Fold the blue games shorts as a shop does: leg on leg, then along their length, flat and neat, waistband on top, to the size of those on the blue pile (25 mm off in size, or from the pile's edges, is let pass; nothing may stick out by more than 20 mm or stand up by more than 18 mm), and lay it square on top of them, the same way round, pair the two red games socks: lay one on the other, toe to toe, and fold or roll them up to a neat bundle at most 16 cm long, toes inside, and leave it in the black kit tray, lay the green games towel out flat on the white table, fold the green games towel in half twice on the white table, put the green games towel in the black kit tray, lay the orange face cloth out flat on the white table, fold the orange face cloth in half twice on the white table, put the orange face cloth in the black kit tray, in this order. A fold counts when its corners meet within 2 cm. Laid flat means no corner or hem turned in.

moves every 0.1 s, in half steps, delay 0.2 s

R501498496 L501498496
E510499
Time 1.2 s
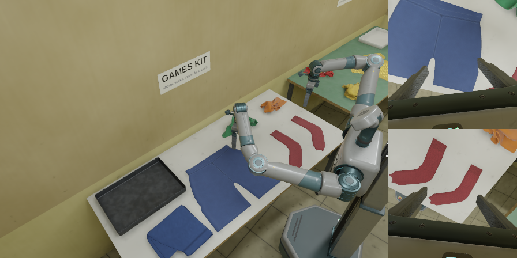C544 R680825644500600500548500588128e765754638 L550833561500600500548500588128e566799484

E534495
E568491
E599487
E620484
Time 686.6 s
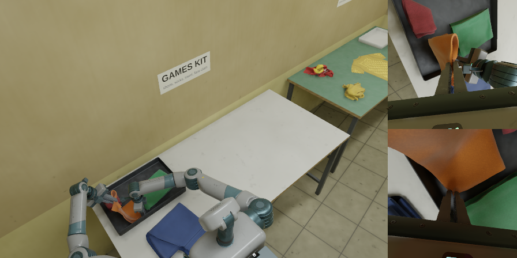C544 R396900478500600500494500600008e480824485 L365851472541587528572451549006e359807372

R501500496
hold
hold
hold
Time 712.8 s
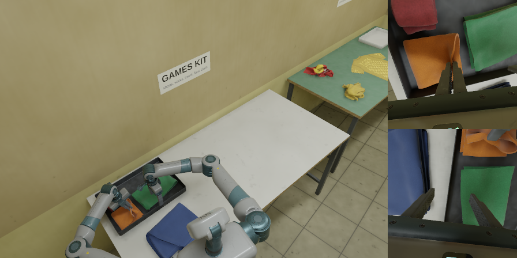C544 R419876489500600500439500579091e504810496 L378885480520596517574474562005e350816385

L484464480504504493500
L486464481506504494500
L494468483506504494500
L501478487506506494500
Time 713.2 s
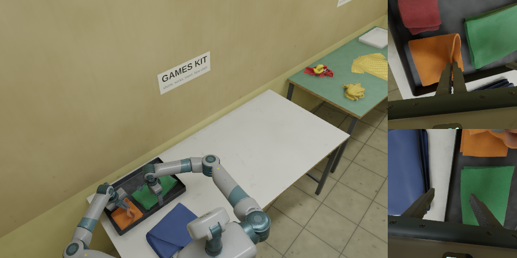C544 R419876489500600500439500579091e504810496 L375881478522596518574471561005e348815381

L511488485503508495500
L519496487502512497500
L520502493498510503500
L519508499493504508500
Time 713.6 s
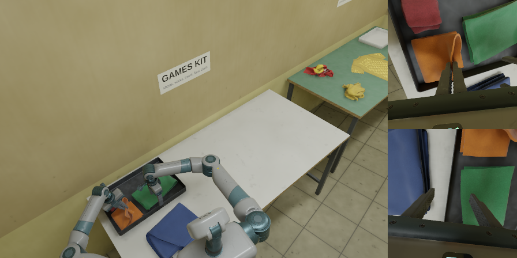C544 R420876489500600500439500579091e504810496 L374877476527594521575466557005e346814377

L517518507491500511500
L515526511490498513500
L515530511491498511500
L515530511493498512500
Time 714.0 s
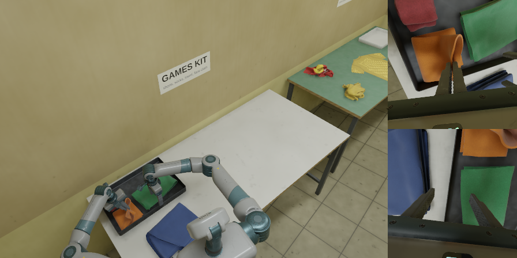C544 R420876489500600500439500579091e505810496 L377879475525595517578470555005e347814379

L511524509
L508518507496500507500
hold
hold
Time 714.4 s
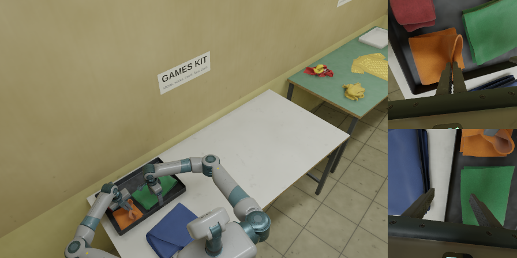C544 R419876489500600500439500579091e504810496 L379884477518597513579477557005e350815385

hold
L504498500
hold
hold
hold
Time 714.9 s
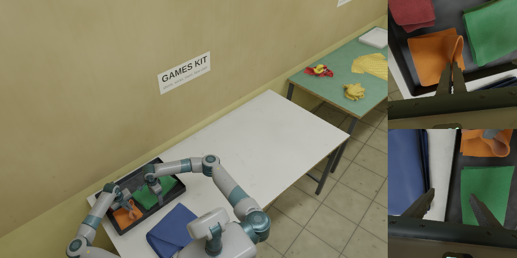C544 R419876489500600500439500579091e504810496 L379886478517598512579479558005e350816386

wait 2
L498490495
L495484493501498498500
L488472489505498496500e491488483
L483466486506498494500e487484474
L479464484507496492500
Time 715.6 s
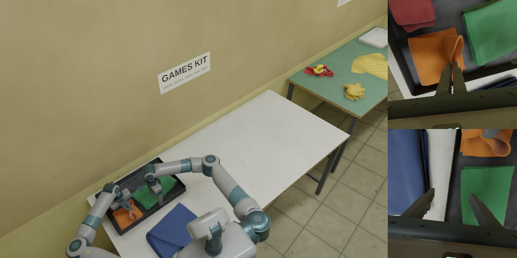C544 R419876489500600500439500579091e504810496 L379885478517598512579479558005e350815385

L481470485508496491500
L482480495508494491500
L487492502504494493500
L494504506500496500500
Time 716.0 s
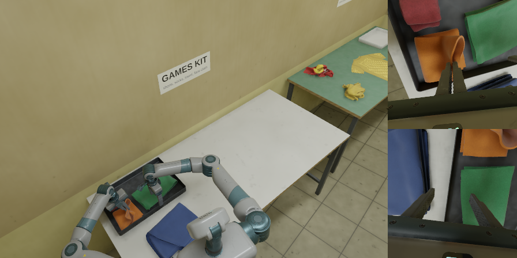C544 R419876489500600500439500579091e504810496 L375880475521596516577473558005e347813380

L502514505495498504500
L509520508492500509500
L514524508490500513500
L519522511490502513500
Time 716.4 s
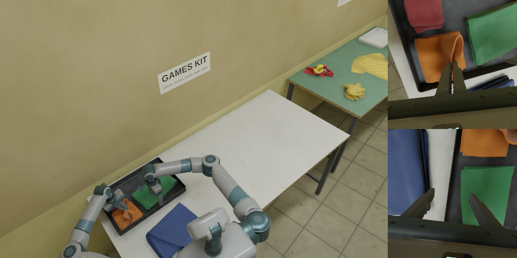C544 R419876489500600500439500579091e505810496 L374880476522596518575471560005e347813379

L521520512493502512500
L519514511495500509500
L514510508496500507500
L510504503
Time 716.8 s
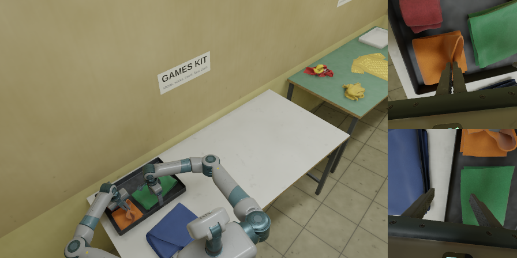C544 R420876489500600500439500579091e504810496 L376884478515598512577480561005e350814386

hold
L504498500500500500500
hold
hold
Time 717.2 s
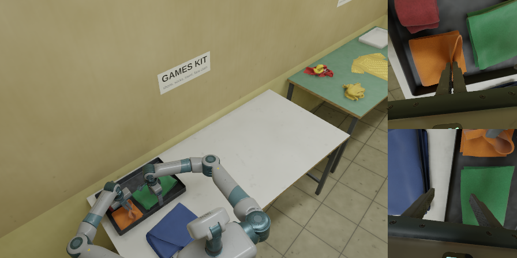C544 R419876489500600500439500579091e504810496 L378886479513599511577483561005e351814388

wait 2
R508496502 L503498499498500503500
R513494505 L504500500494500506500
R523492513 L506502501491500511500
R531490518 L509504505486500517500
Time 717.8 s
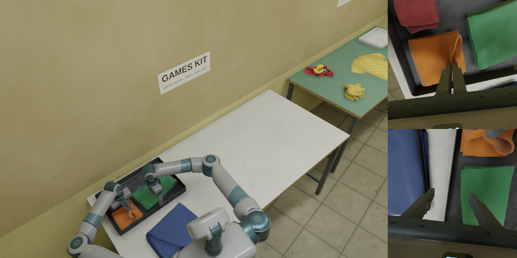C544 R420876490500600500439500579091e505810496 L378886479513599510578483561005e351814388

R539488524 L510506506483500522500
R543484526 L512508507481500526500
R546484528 L512508507480500528500
R544484527 L511508504480500528500
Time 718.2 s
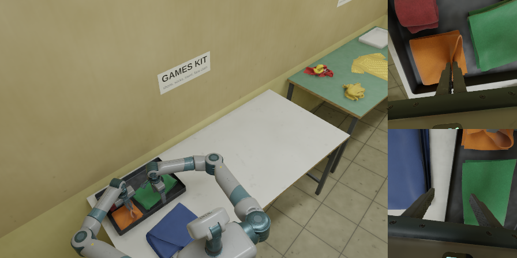C544 R425875493500600500439500579091e509809498 L379887480503600502579496562005e354813394

R543484526 L511506504481500526500
R540486523 L511506504482500524500
R531488518 L509502505485500519500
R523492513e519490506 L505500503490500513500
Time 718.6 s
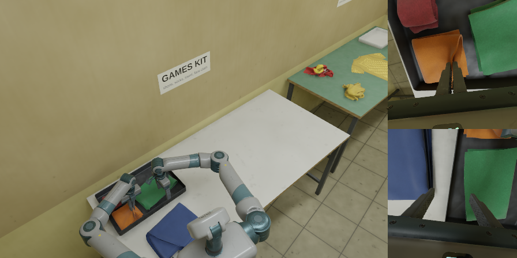C544 R432873498500600500439500579091e516808501 L380889481488599491578515561005e361811405

Re510492503
R506496501 L501498498498500503500
hold
hold
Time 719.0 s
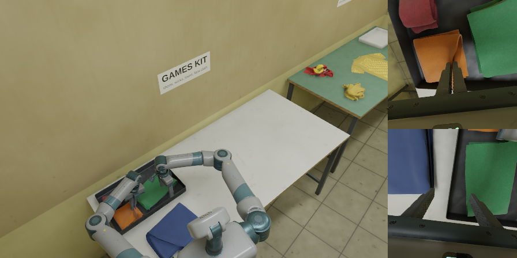C544 R435872500500600500439500579091e520807502 L381889482481597485576524560004e366811411

L503498499
hold
L504498497500500500540
L502498497500500500540e505496507
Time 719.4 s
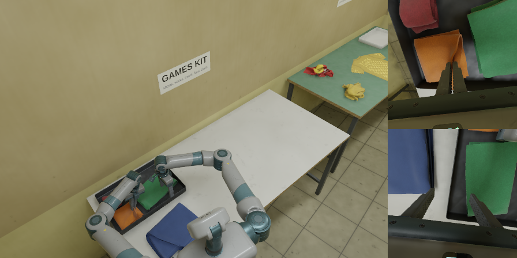C544 R435871500500600500439500579091e520806502 L381889482481597485576524560004e366811412

L501498498500500500540
L501498498500500500530
hold
hold
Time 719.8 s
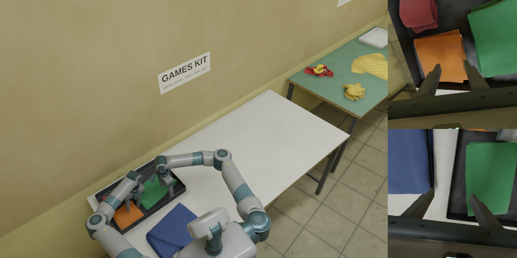C544 R435871500500600500439500579091e520806502 L381889482481597485576525560072e366810412

L503496499
L506492501
L509486505501500498500
L510480506502500497500
L510470506505500496500
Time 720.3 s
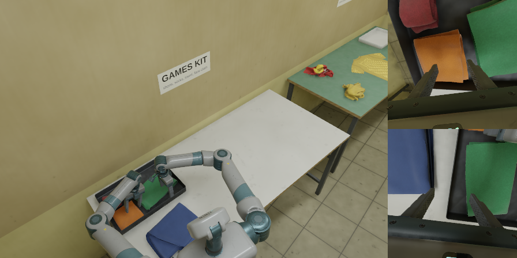C544 R435871500500600500439500579091e520806502 L382889482481597485576524560075e367809412

L508458502506500494500
L503446499507500492500
L497436494509500489500
L491434491510500487500
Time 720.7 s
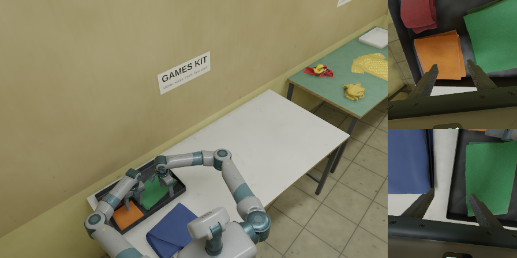C544 R435871500500600500439500579091e520806502 L383883483484598488577520561075e365807411

L489436487511500485500
L486444488510500487500
L490456490509500489500
L493472492507500492500
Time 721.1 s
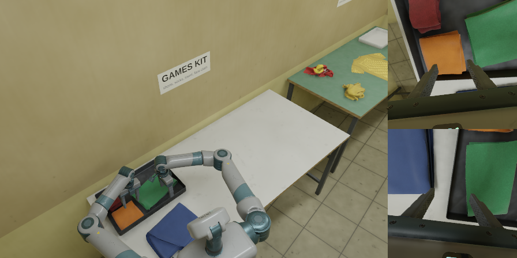C544 R435871500500600500439500579091e520806502 L381872481492599494578510561075e360803404

hold
hold
L501496498501500498500
Le501492503
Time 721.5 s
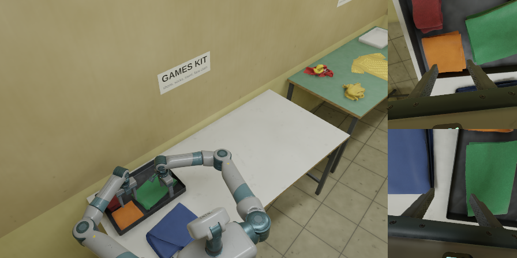C544 R435871500500600500439500579091e520806502 L380869480495600496579506562075e358802401

hold
hold
hold
R498498503500500500538 L498504503500500500497
